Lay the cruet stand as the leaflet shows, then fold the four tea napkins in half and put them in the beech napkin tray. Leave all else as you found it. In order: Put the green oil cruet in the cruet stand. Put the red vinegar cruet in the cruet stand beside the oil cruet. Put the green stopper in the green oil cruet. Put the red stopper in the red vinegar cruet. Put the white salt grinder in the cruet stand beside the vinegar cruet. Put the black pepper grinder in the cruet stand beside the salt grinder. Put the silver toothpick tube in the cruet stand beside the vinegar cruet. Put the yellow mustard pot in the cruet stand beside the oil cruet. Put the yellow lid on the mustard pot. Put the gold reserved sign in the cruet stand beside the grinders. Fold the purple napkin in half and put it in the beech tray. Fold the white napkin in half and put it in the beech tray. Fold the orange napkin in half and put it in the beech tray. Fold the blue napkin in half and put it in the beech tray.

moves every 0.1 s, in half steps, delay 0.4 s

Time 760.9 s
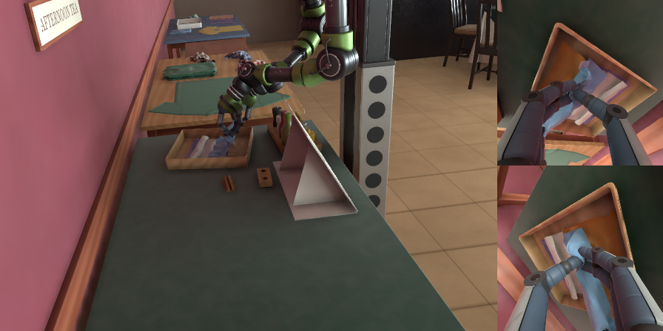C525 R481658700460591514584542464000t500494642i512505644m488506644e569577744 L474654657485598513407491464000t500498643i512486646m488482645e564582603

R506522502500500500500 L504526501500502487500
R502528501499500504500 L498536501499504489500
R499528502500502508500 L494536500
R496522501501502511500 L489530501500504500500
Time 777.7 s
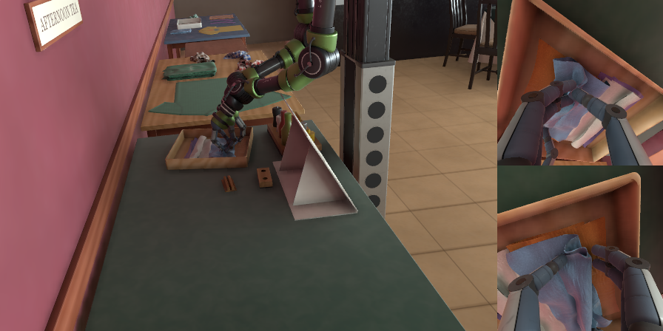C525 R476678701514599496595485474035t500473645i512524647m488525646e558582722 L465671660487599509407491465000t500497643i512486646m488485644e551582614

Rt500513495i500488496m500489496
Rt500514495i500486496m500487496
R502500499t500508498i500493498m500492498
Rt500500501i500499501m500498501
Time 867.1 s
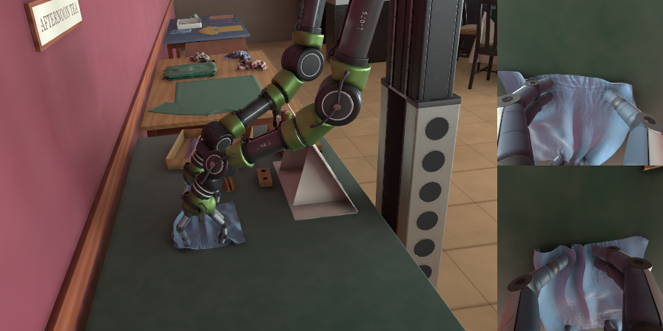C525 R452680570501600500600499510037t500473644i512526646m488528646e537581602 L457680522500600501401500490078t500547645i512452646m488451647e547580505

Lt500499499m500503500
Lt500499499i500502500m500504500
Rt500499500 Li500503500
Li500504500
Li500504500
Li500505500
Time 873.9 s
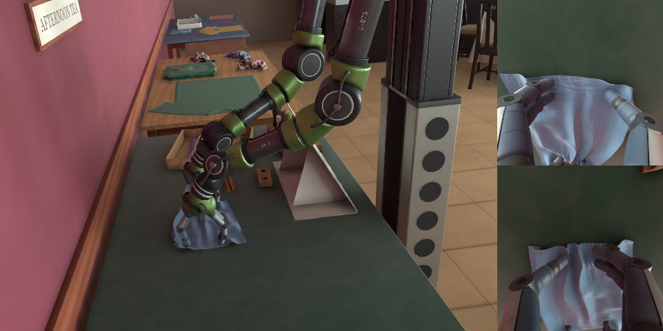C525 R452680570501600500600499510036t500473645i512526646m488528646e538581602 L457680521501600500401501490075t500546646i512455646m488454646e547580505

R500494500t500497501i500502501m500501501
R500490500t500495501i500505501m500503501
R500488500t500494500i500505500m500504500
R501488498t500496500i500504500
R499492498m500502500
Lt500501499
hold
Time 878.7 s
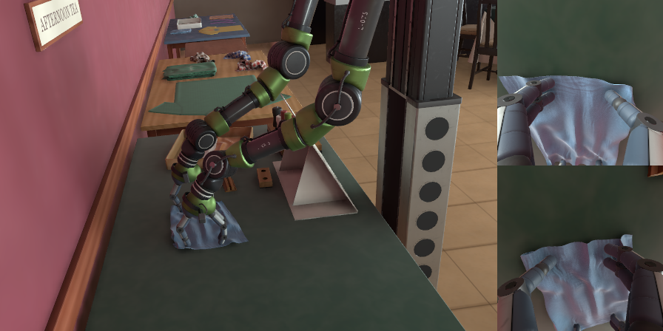C525 R446679569512599502599488510070t500455645i512543647m488542647e526577598 L457680521501600500401501490075t500546645i512455647m488454646e547580505

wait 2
R500498500 L502498501
R500492500t500495500 L502494501t500501499
R500490500 L502490501
R502488501t500503500i500496500m500496500 L502488501t500496500i500505500m500504500
R506492500499498502500t500510500i500495500m500495500 Lt500488500i500511500m500512500
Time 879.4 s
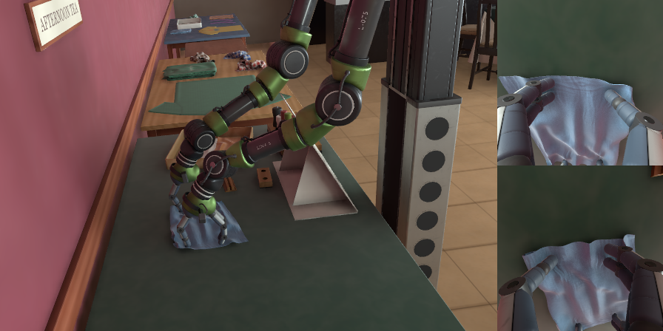C525 R446679569512599502599488510069t500457646i512543647m488542647e525577598 L457680521501600500401501490075t500546646i512455647m488454646e547581505

R508496500499498504500t500511500i500495500m500495500 L502494501500498500500t500492500i500505500m500506500
R511498499498496506500t500504500i500495500m500495500 L502496501500496500500t500498500m500502500
R511500499498496508500t500504500i500495500m500495500 L499498502500494500500t500499500i500501500m500501500
R511502497499494510500t500502499i500499500m500499500 L499498502500494500500t500491499i500507499m500507499
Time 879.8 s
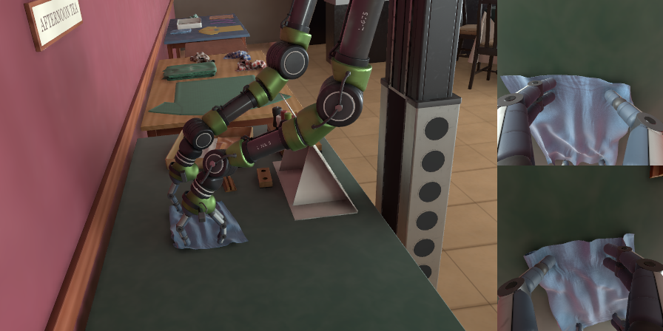C525 R445678569512599502599488510069t500455646i512542647m488541647e526577598 L457679521501600501401501490071t500545645i512458647m488456646e548581505

R511502497499492512500t500510498i500495499m500495499 L499498502500494500500t500497500i500503500m500503500
R511502497499492510500t500504499i500497499m500497499 L501496502500494500500t500496500i500504500m500504500
R511502499499494510500t500509499i500492499m500491499 L501496502500494500500t500501501i500500501
R511502499500496508500t500497501i500500501m500501501
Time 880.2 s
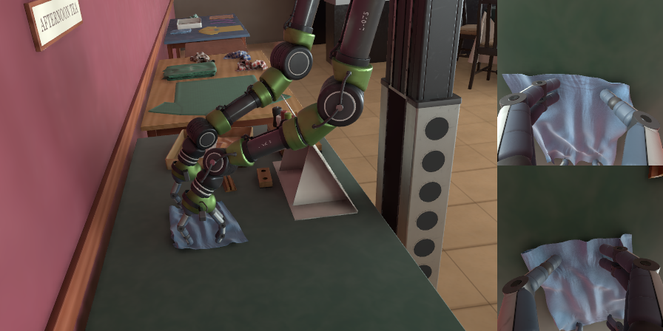C525 R447678569508600501599492512055t500464646i512536647m488535647e530578599 L457679521501600501401501487056t500537645i512464647m488463646e548581505

Rt500496501m500502501 L501500502500496500500i500499500
R504502499499498504500 L500502500
R502504501 L500504500
R502504501
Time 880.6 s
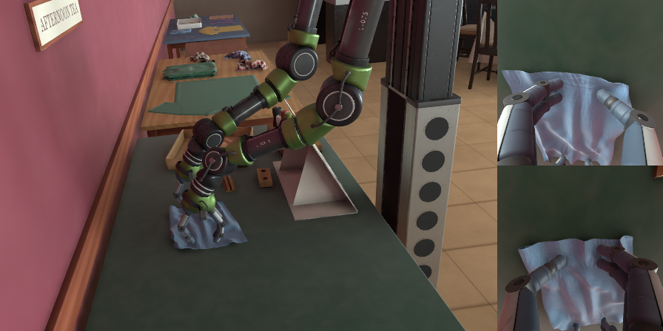C525 R448678569503600501599497516042t500471645i512531646m488530646e533579600 L457678522501600501401501484050t500534646i512467647m488466646e548581505

R502502501
hold
hold
hold
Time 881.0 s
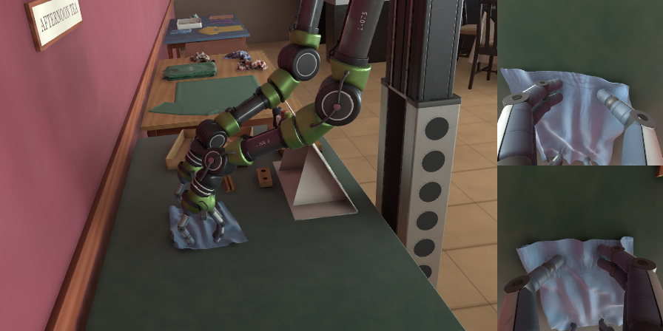C525 R448679569501600500599499517050t500466646i512533647m488533647e535580601 L457679522501600501401501483051t500535646i512466647m488467646e547581505

R502502501 L502502501
R502506501 L502506501
R502508501 L502508501
R502508501 L502508501
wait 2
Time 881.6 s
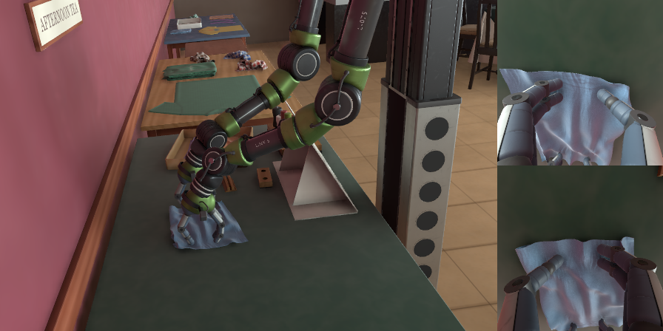C525 R448679569501600500599499517050t500466646i512533647m488533647e534580601 L457679522501600501401501483051t500535646i512466647m488467646e547580506

Rt500499500
Li500501500
Rt500504500i500496500m500495500 Lt500496500i500504500m500504500
Rt500505500i500495500 Lt500495500i500505500
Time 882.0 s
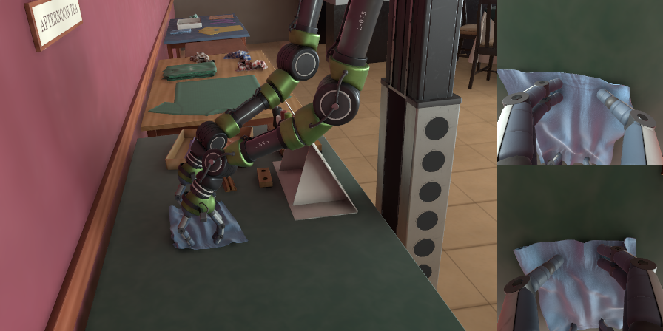C525 R448680569501600500599499517050t500466645i512533647m488533647e534580601 L457680522500600501401501483051t500534646i512466647m488467646e546580506

Rm500495500 Lt500495500i500505500m500505500
Rt500505500i500494500m500494500 Lt500494500i500505500m500504500
Rt500505500m500494500 Lt500494500i500505500m500505500
Rt500505500i500494500m500494500 Lt500494500m500504500
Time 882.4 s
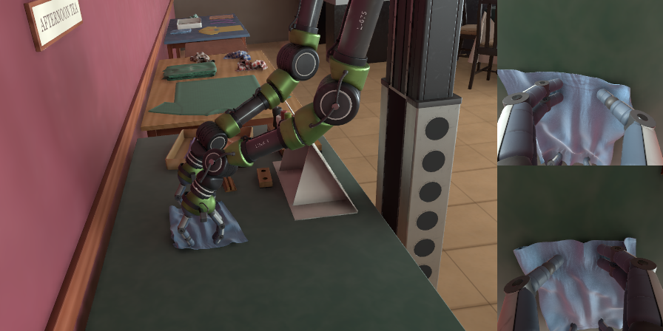C525 R448680569501600500599499517047t500467645i512532647m488531647e533580600 L457680522500600501401501483047t500533646i512467647m488469646e546580506

Rt500505500m500494500 Lt500494500i500505500m500504501
Rt500505500i500494500m500494500 Lt500494500i500506500m500504501
Rt500505500i500498499m500494500 Lt500494500m500505500
Rt500506500i500499499m500494500 Lt500494500i500501500m500506500
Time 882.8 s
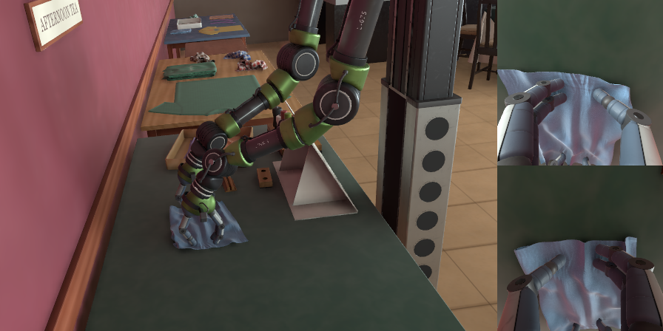C525 R448680569501600500599499517040t500470646i512530647m488525647e533580600 L457680522501600501401501483040t500528646i512468647m488474646e546580506

Rt500506500m500494500 Lt500494499m500506499
Rt500506500m500494500 Lt500494500m500506500
Rt500501499m500494499 Lt500494500m500506500
Rm500494499 Lt500495500i500501500m500505500
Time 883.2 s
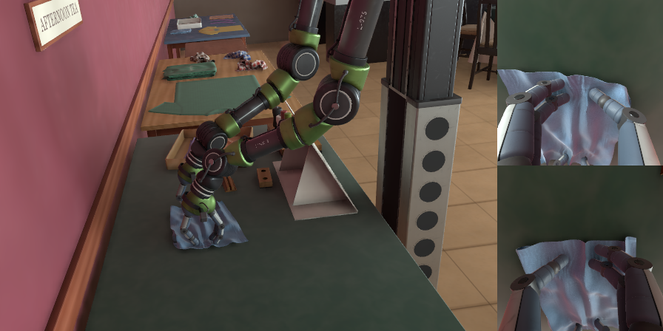C525 R448680569501600500599499517031t500474646i512528647m488518647e533579600 L457680522501600501401501483030t500522646i512469647m488479647e546580506

Rm500494500 Lt500494499m500506499
L504504499t500493499m500507499
Rt500501500m500495500 Lt500494500m500502500
Rt500500501m500494500 Lt500495500
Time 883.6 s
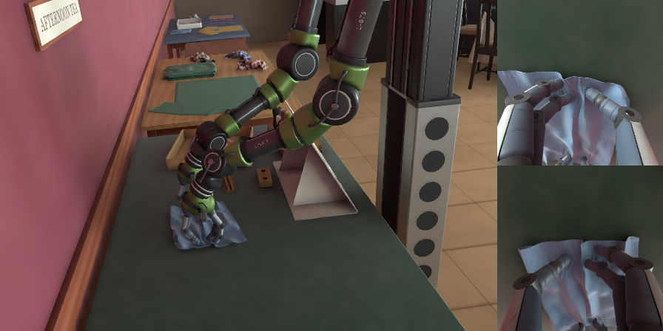C525 R448680569500600500599500517027t500476646i512528646m488512647e533580600 L456680522501600501401501483024t500517646i512468647m488483647e546580506

Rm500494500 Lt500495500m500501499
Rt500501500m500498499 Lt500494500
Rt500505499i500497500m500495498
R500504500t500509497i500494499m500493497 Lt500494500
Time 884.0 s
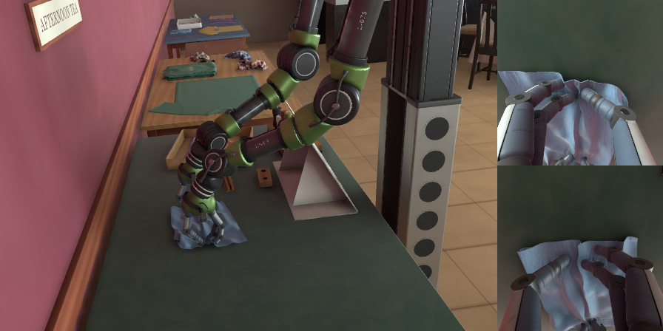C525 R448680569501600500599499517026t500474646i512528646m488507647e534580600 L457680522501600501401501483015t500509646i512469647m488485647e546580506

Rt500510497i500493499m500493497 Lt500496498i500504499m500504499
Ri500494499 Lt500494496i500508498m500507498
Ri500495499m500496498 Lt500492495i500510498m500509497
Rt500503499i500495499m500497499
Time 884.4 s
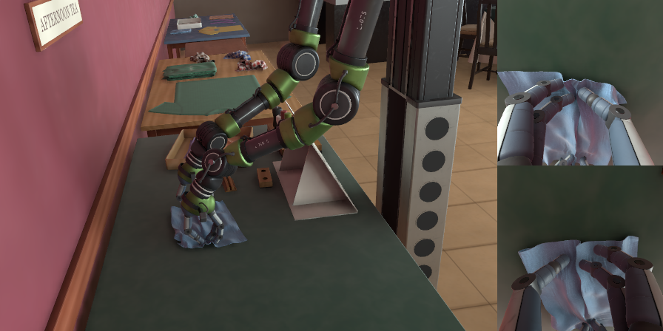C525 R448680569501600500599499517022t500476646i512527646m488504646e533580600 L456680522501600501401501483012t500505646i512468647m488485647e545580506

Rt500503500 Li500504500m500507498
Rm500497500
hold
Rt500503499i500498500m500496499
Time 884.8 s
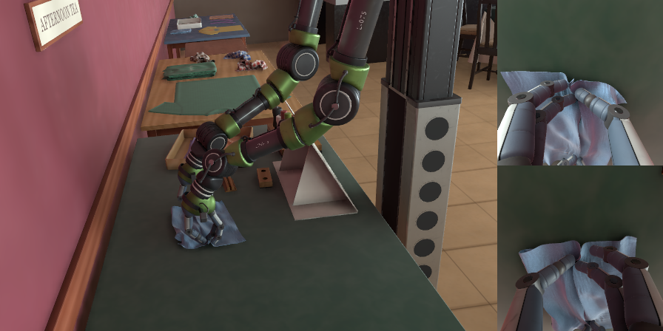C525 R449680569501600500599499517008t500484643i512520645m488498644e533580600 L457680522501600501401501483002t500501643i512477645m488487646e546580506

Rt500504499m500496499
Ri500498500
Ri500498500
hold
